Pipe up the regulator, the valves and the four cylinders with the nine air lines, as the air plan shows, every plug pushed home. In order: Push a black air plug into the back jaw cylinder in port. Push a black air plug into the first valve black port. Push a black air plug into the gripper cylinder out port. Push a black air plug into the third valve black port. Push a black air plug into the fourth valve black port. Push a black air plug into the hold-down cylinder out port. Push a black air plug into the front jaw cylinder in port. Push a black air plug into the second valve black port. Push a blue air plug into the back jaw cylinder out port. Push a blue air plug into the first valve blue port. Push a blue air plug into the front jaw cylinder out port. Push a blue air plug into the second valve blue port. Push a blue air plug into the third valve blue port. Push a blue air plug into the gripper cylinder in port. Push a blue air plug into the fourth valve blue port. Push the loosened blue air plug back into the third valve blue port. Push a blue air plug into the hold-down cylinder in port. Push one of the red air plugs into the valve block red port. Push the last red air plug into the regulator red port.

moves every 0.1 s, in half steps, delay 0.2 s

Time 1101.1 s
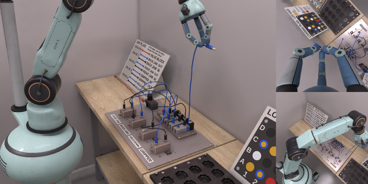C526 R555563485536588468447547571008t500484647i509505648m491505647e447525502

hold
hold
hold
hold
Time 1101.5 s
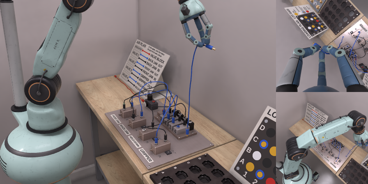C526 R555563485536588468447547571008t500484647i509505648m491505647e447525502

hold
R500508500500500502500
R502518500
R504530500500500504500
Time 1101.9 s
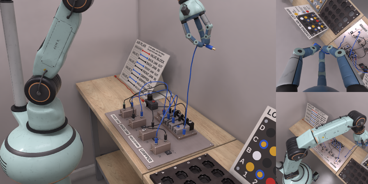C526 R555564485535588468447546571008t500484647i509505648m491505647e447525502

R504536500503500506500
R506540501503500506500
R509540505503500506500
R513538509505502506500
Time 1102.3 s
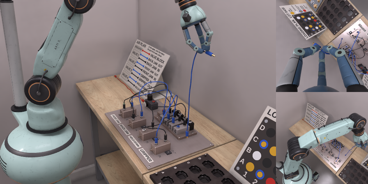C526 R556571485532590469446544571008t500484647i509505648m491505647e449526502

R515534512506504503500
R518534514508504501500
R520532516508504501500
R522530516512506501500t500501500
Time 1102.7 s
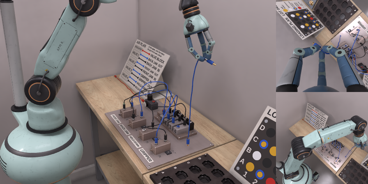C526 R559579487529592473446539574008t500484647i509505648m491505647e454529502

R524528513516508500500
R526528513516508500500
R526528515516510500500t500501499
R526528513518510498500
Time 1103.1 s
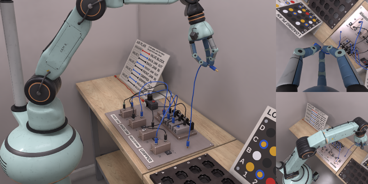C526 R564585491527594481450531581007t500485647i509505648m491505647e460533502

R523530509518508498500
R521532508518508500500
R519534512518510502500t500499501
R520534514519510504500
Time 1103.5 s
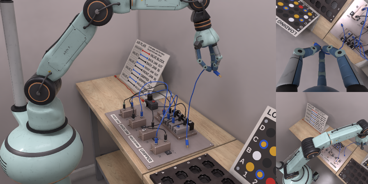C526 R569592494526596491456520587007t500485646i509505648m491505647e466537500

R517534512519508504500
R515536510518508502500
R513536511518508502500
R511536509519508504500
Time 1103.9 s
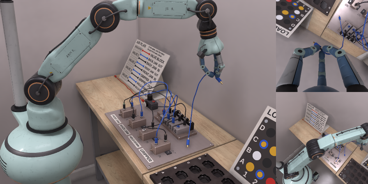C526 R573599497523597502462507592007t500485647i509505648m491505647e471542499

R509538505519508504500
R506540503519508504500t500500499
R502540504519506506500
R502540504519506506500
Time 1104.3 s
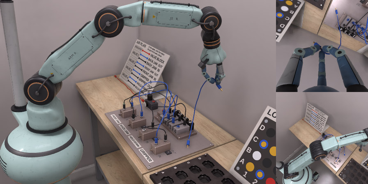C526 R575608498521597514467493594007t500485647i509505648m491505647e475546496

R503542506517506506500
R501540506517506506500
R496538504517504506500t500500501
R496530502513504505500
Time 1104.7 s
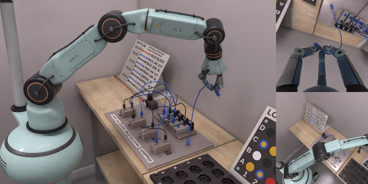C526 R575616500517595526472479594007t500484646i509505648m491505647e478550493

R498522502508502503500
R498510502504500502500
R498502500502500502500
R500500500
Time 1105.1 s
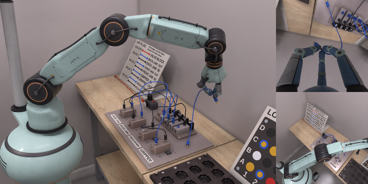C526 R574621501515593532474472593007t500484647i509505648m491505647e479552492

hold
hold
hold
R500506500502500500500
R500514500504500502500
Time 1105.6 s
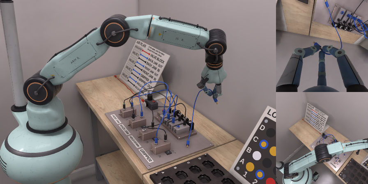C526 R574621501515593532475472593007t500484647i509505648m491505647e479553492

R498526498509502505500
R498532498511502507500
R498534500511502507500
R498532502511502505500
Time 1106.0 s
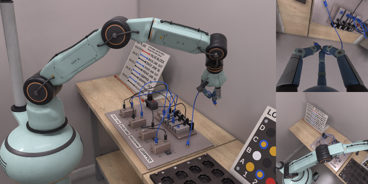C526 R574627501512592538477465591007t500484647i509505648m491505647e481555490

R496532502511502505500
R496532502511502507500
R494532503513502509500
R492532503513502509500
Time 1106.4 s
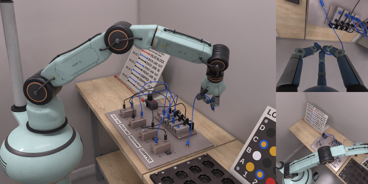C526 R573634502508589545480457588007t500484647i509505648m491505647e484560488

R490530503513502507500
R487530506513500507500
R483526508511500507500
R479522508509502507500
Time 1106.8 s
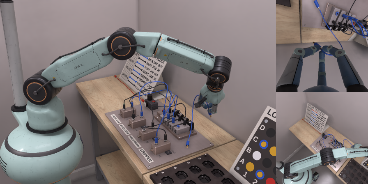C526 R571640502504585553483449584007t500484647i509505648m491505647e486564486

R475520507507502507500
R475516507507500505500
R473516507509500505500
R473516507509500505500
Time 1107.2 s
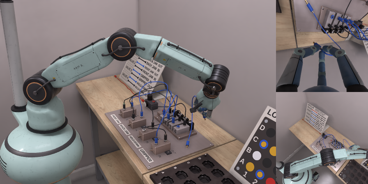C526 R566644504501582557486443581007t500484647i509505648m491505647e485563485

R475514509507500505500
R473512509507502505500
R473512511507502507500
R473512513507500507500
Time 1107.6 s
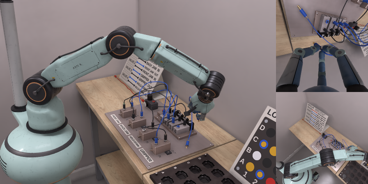C526 R560647506498578562489438578007t500484647i509505648m491505647e484561485

R474512515505500509500
R476510515501500512500
R476510515501498512500
R476510517501498510500
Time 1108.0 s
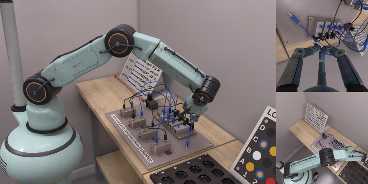C526 R553650510492576565495435576007t500484647i509505648m491505647e484560486

R476508517501500510500
R476506519501500512500
R476506519501500512500
R478506519501500510500
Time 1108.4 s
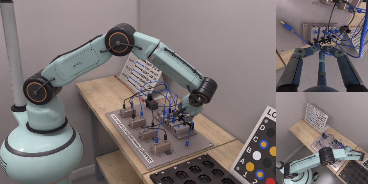C526 R549651513487574565499434575007t500484647i509505648m491505647e483560487

R481504514501498508500
R487502510501498506500
R494502505500500504500
Rt500500499
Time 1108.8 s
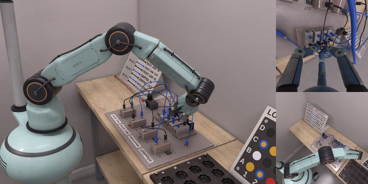C526 R544652516482573566503434575007t500484647i509505648m491505647e483559489

Rt500501499
hold
hold
hold
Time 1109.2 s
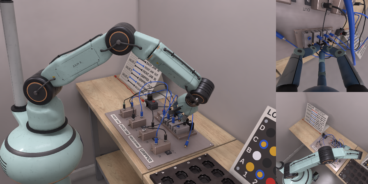C526 R544652516482573566503434575007t500485646i509505648m491505647e484559489

hold
Rt500500501
hold
hold
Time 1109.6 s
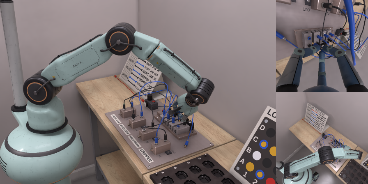C526 R544652516482573566503434575007t500485646i509505648m491505647e484559489

hold
hold
hold
hold
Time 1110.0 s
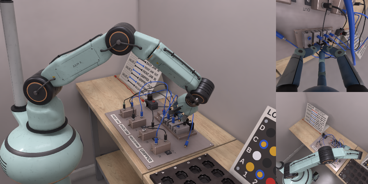C526 R544652516482573566503434575007t500485647i509505648m491505647e484559489

hold
hold
R500504500
R500508500502500502500
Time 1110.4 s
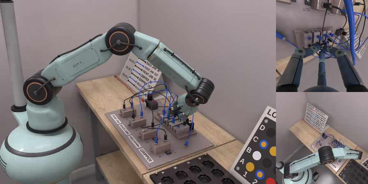C526 R544652516482573566503434575007t500485647i509505648m491505647e484559489

R500510502503500506500
R500512502503500508500
R500516504503500506500
R500516502505500506500
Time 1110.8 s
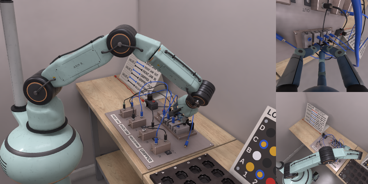C526 R544655517479571567506432573007t500485647i509505648m491505647e485562488

R500512502
R502510500502500504500
R500504500500500502500
R500502500
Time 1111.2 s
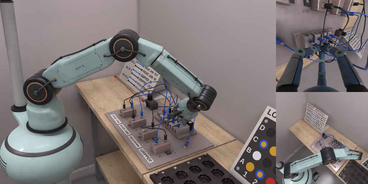C526 R544657517477569569508431572007t500485647i509505648m491505647e487566488

hold
R500500500
hold
hold
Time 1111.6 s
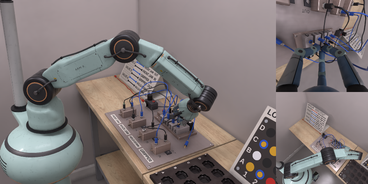C526 R544657517477569568508431572007t500485647i509505648m491505647e487566488

R500502498
R500506498
R500508498
R498508498
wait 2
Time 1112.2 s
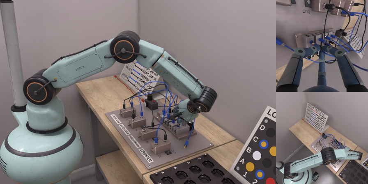C526 R544658517477569568508431572007t500485647i509505648m491505647e487567487

hold
hold
hold
R502500500
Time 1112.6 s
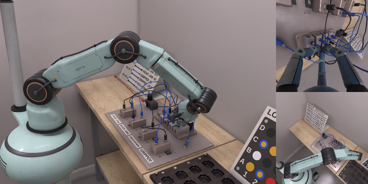C526 R544659517477569568508431572007t500485647i509505648m491505647e487567487

R502502500
R500504500
R500504500
R500504500
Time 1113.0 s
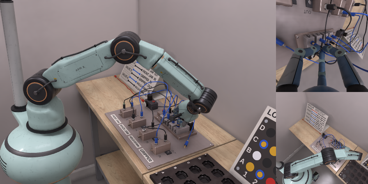C526 R544659517477569568508431572007t500485647i509505648m491505647e488567487

R500504502
hold
hold
Rt500500499
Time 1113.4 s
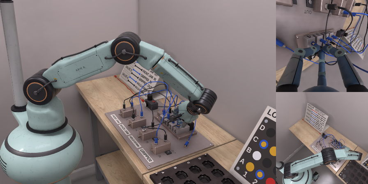C526 R544660517477569568508431572007t500485647i509505648m491505647e488568487

Rt500499499
hold
hold
hold
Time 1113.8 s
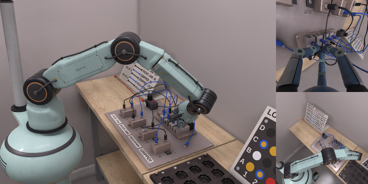C526 R544660517477569568508431572008t500484646i509505648m491505647e488568488

Rt500501500
hold
hold
R500502500
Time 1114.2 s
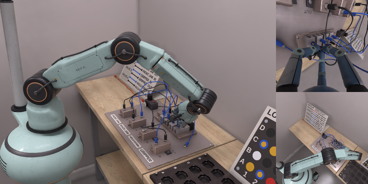C526 R544660517477569568508431572007t500485646i509505648m491505647e488568488

hold
R502504500
R502506498
R500506498
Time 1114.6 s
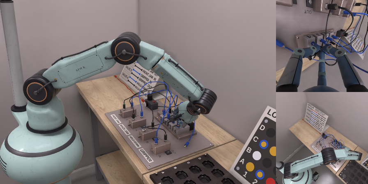C526 R544660517477569568508431572007t500485646i509505648m491505647e488568487

R498506500
R498508500
R500508500
R500508500m502497499
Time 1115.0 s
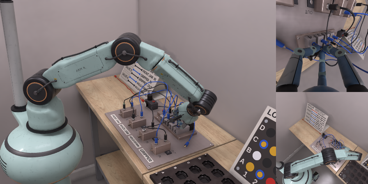C526 R544661517477569568508431572007t500485646i509506648m492506647e488568487

Ri496497498m503495499
R500506500i494495496m504494498
Ri493494495m505493497
R500504500i491493494m505493496
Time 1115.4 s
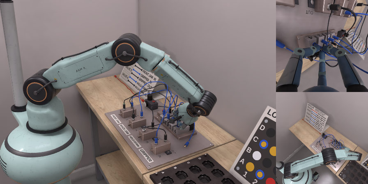C526 R544662517477569568508431572007t500485646i509505648m492505647e488569487

Rt500500501i490493494m506494496
Ri489494494m506495496
Ri487495494m507496496
hold
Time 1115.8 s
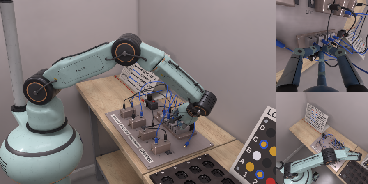C526 R544662517477569568508431572006t500484647i508503647m492503647e488569487

hold
Rt500495499i512508499m489509499
R500504502t500494499i514509499m487510499
Rt500493499i515509499m486510499
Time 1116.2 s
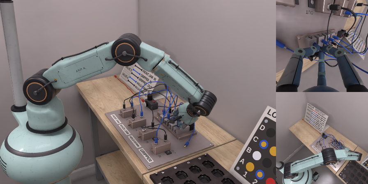C526 R544662516477569568508431572011t500482647i510506646m489506646e488569487

Rt500498500i507504501m494504501
Ri500500501m500500501
Rm503498501
R500500500496496496500
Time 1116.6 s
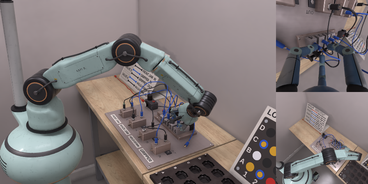C526 R544662517477569568508431572030t500479646i521512646m480512646e489569487

R500500500491492493500
R498500504487488491500i499499500
R498500504485486490500
R498502504483484488500
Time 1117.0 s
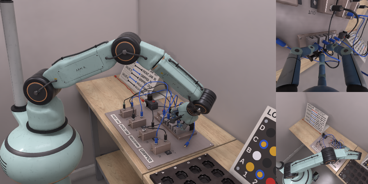C526 R544662517476574563501435576026t500479646i518511647m482511647e488567489

R498502504482484486500
R499502506482484486500
R498502504483484488500
R498502504483484488500
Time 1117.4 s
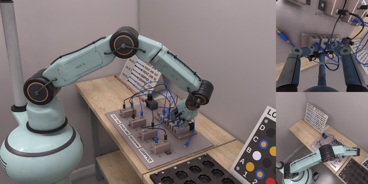C526 R544663517477583551486446583025t500479646i518510647m482510647e486563494

R498502504481484488500
R499502506480484486500
R499504506482484486500
R498504504483484488500
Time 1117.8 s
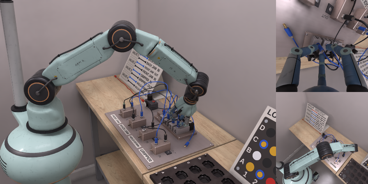C526 R544663518481591536471459587025t500479646i518510647m482510647e483558499

R498504504481482488500
R497504506481482488500m501502500
R497504506481484488500m501503500
R497504506483484488500
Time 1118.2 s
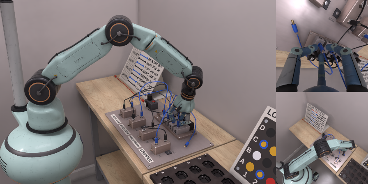C526 R544664518486597522457474587025t500479646i518510647m482507646e481554503

R497504506483484488500m502505500
R495506509481482488500m501506501
R495506509481484488500m501507501
R497506506485486490500m500508501
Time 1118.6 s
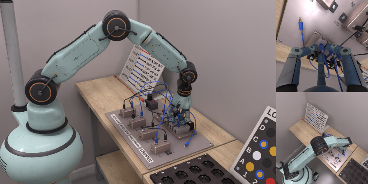C526 R544664518494599509446490583024t500479646i518510647m483507646e477551508

R498504504489490493500m499507501
hold
hold
Rm498501501
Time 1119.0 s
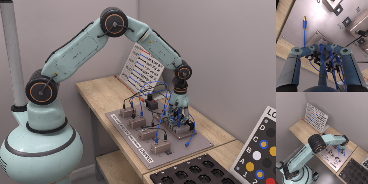C526 R544665519499600501439499579025t500479646i518510647m484513646e476549511

Rm497500501
hold
Rm497499501
hold
Rm498499501
Rt500504500i496498500m504496500
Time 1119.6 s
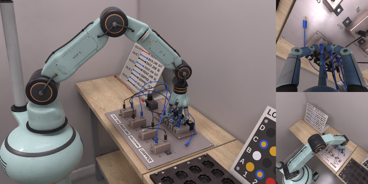C526 R544665519499600500439499579026t500479646i518510647m482512647e476549511

hold
Rt500505500i496498500m505496499
Rt500505500i496497500m505496499
Rt500504500i496497500m505496499
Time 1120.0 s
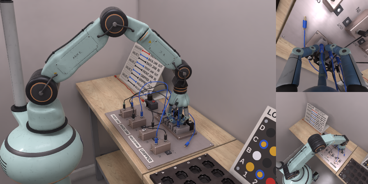C526 R544665519499600500439499579018t500483646i515508647m486509647e476549511

Rt500505500i496497500m504497500
Rt500505500i495498500m504497500
Rt500504498i493497497m505497497
Rt500515492i481489488m518489488
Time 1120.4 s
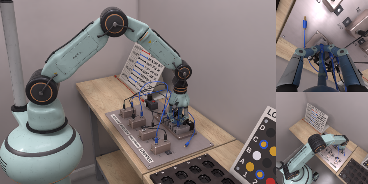C526 R544665519499600500439499579010t500487647i512507647m490506647e476549511

R500502500t500524485i470483477m529483477
Rt500526484i468481474m531482475
R500500498i469482474
hold
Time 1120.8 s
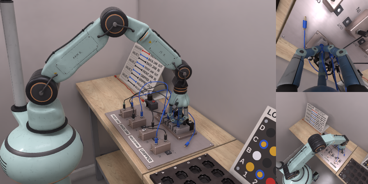C526 R544665519499600500439499579006t500489646i510506647m491505646e476549511

R502500496
R502502496
hold
hold
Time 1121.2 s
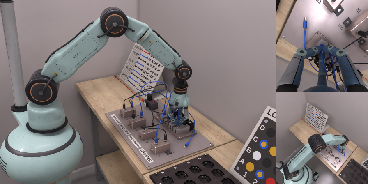C526 R544665519499600500439499579006t500489646i510506647m491506646e476549510

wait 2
R500504498
R500506498
R502510498
R502512498
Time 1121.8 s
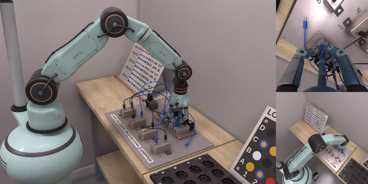C526 R544665519499600501439499580006t500489646i510506647m491506646e476549510

R500514498
R500516498
R502518498
R502518498
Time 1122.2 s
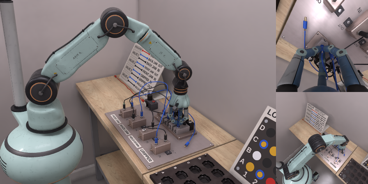C526 R544666519499600501439499580005t500489646i510506646m491506646e476550510

R500518498
R500518498
R500520498
R500522496
